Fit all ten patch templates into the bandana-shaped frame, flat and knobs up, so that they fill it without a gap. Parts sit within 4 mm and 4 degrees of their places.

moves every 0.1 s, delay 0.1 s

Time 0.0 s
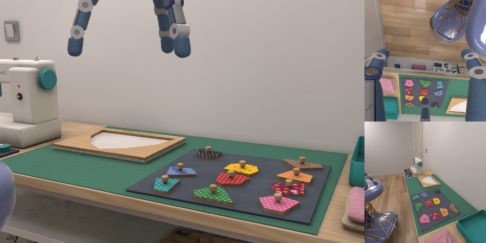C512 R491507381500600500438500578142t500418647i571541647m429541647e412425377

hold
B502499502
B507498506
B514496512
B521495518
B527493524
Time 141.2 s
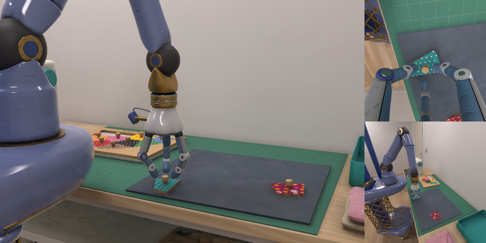C512 R494581473501600500589500546034t500475646i521512647m478512647e463443480

R499508500
R499505500
hold
hold
R500500500
hold
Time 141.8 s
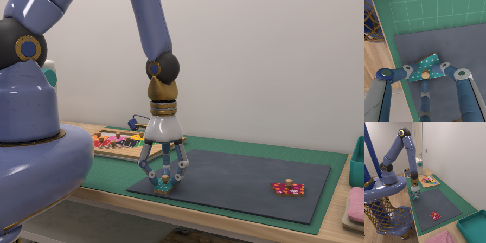C512 R494584473501600500589499546034t500475646i521512647m478512647e466444479

Rt500502500i498499500m503499500
Rt500504500i496498500m505497500
hold
Rt500504500i496498500m505497500
Rt500504501i496498500m505497500
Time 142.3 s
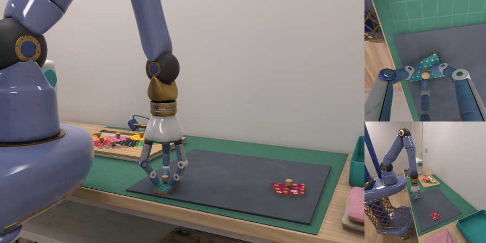C512 R494584473501600500589499546025t500479646i518510647m483510647e466444479

Rt500504501i496498500m505497500
Rt500504500i496497500m505497500
Rt500506500i496497500m505497500
Rt500506500i496497500m505497500
Rt500501500i497499500m501499500
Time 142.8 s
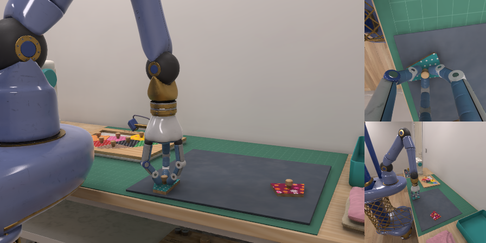C512 R494584473501600500589499546013t500485648i513507648m489507648e466444479

Rt500506497i492496496m508495495
Rt500512493i484491490m516491489
Rt500517491i479488486m521488485
Rt500516491
Ri481489487m519489487
hold
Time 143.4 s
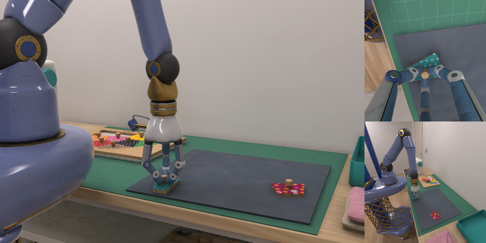C512 R494584473501600500589499546010t500486646i512507646m490506646e466444479

Rt500515492
hold
hold
R500493500
R499485501
R496478508500496500500
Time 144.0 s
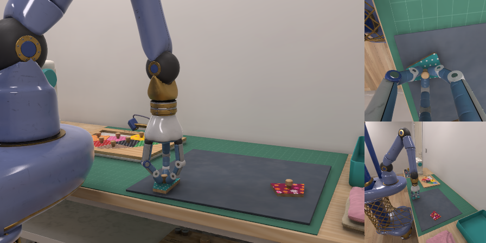C512 R494582473501600500589499546010t500486646i512507646m490506646e463442479

R493474517500492500500
R489478530500487500500
R485485541499484500500
R485491546499483500500
R485495546500483500500
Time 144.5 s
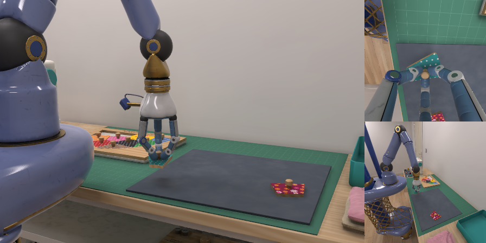C512 R488571488501600500578500563010t500486646i512507646m490506646e446438484

R484497546500483501500
R483498546500484501500e482506515
R482497547501485500500
R481496547501485500500
R482498547501484500500i481488487m519490487
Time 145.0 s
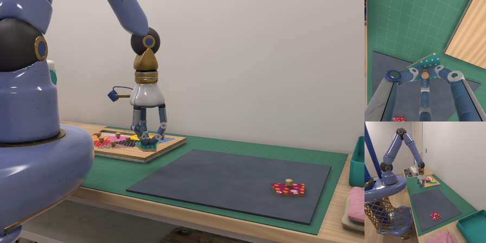C512 R479569513501600500555500583010t500486646i512507646m490505646e436441491

R483501548501484500500
R482501548501484500500
R481499549501484501500
R483499548500484501500e489515518
R485501547500485500500
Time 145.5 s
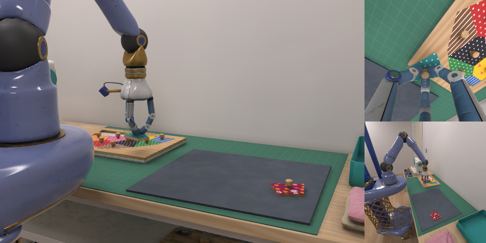C512 R470569539500600500528500596010t500486646i512507646m490506646e431448501

R485502548501484500500
R484501549501484500500
R482501549501484500500
R481501548501484500500
R481502547502484500500
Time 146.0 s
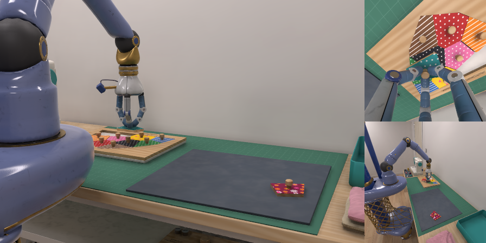C512 R461570566500600499498501600010t500486646i512507646m490506646e428459511

R483503546501484500500
R485504543501484500500
R487506537501486500500i482487487m519490488
R491509529501488501500
R494512522501490501500
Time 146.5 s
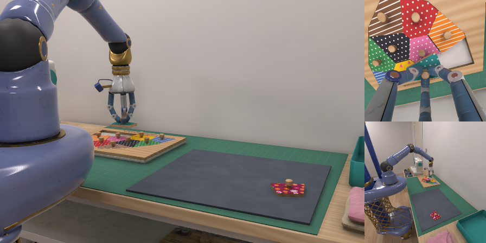C512 R453572588501600499471501596010t500486646i512507646m491506646e429475520

R498514513
R499514506502498500500
R500511501
R501507500
R501504500
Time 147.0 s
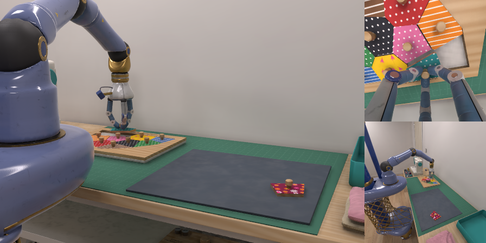C512 R452579593500600501464500593010t500486646i512506646m491506646e430481523

R501503500
hold
hold
Ri481487487m518490489
hold
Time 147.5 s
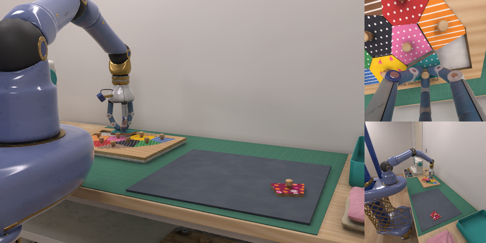C512 R452580593500600501464499593010t500486646i512506646m491506646e430482523

hold
R500500499
R499500498500501500500
R499501498
hold
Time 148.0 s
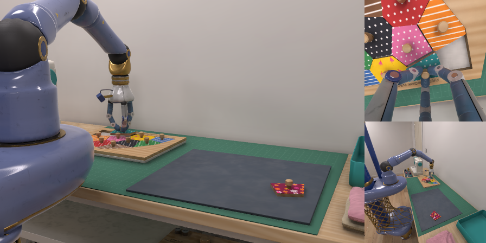C512 R452580593500600501464499593010t500486646i512506646m491506646e430481523

R500500499
hold
hold
hold
R500500501500501500500
hold
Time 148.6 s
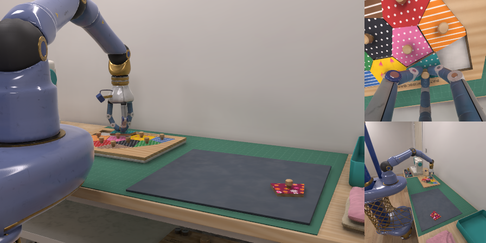C512 R452580593500600501465499594010t500486646i512506646m491506646e430481523

hold
R500500500
R500502500
hold
R501501499
hold
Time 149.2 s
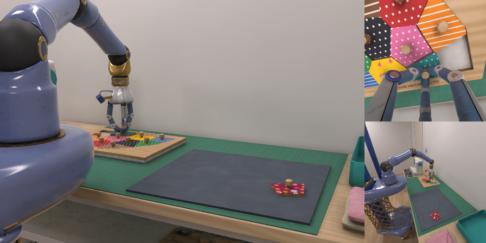C512 R452581593500600501465499594010t500486646i512506646m491506646e430482523

R500500500
hold
hold
R500501500
R500502500
R500502500
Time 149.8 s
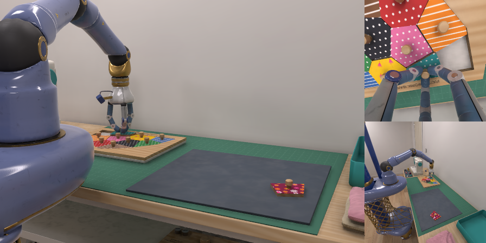C512 R452582593500600501465499594010t500486646i512506646m491506646e430482523

R500502500
R500502500
R501502500
hold
R500500500
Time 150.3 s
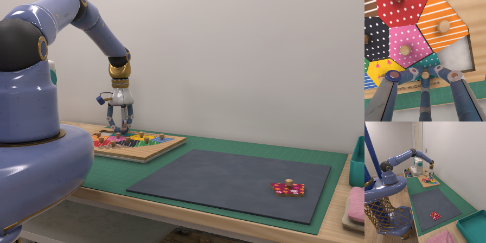C512 R452583593500600501465499594010t500486646i512506646m491506646e430483523

hold
hold
Rt501516491m517490489
hold
hold
R501499500
hold
hold
R501500499
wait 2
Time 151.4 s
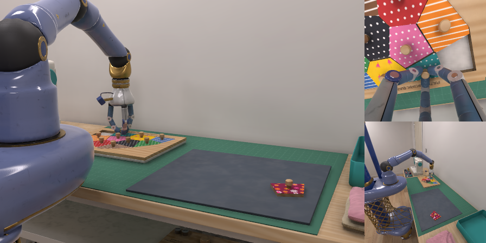C512 R452583593500600501465499594010t500486646i512506646m491506646e430483523

hold
Rt500508496i490493494m509495495
Rt500501500i499500500m501500500
Rt500499500i501500500m499500500
Rt500499500i501501500m499501500
Rt500498499i501501499m498501499
Rt500498499i502501499m498501499
